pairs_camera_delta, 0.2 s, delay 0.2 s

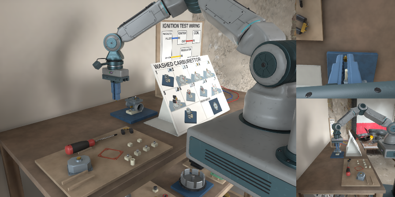R -134 -7 986, 0 96 29, -79 -18 59, 6. Base. Camera 407, 0 -96 -30

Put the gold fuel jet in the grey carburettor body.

position x=+51 y=-28 z=+74 rotation rx=+0.2 ry=-36.8 rz=-11.7 grip=-6 | base forward=+0 left=+0 turn_left=+0.0
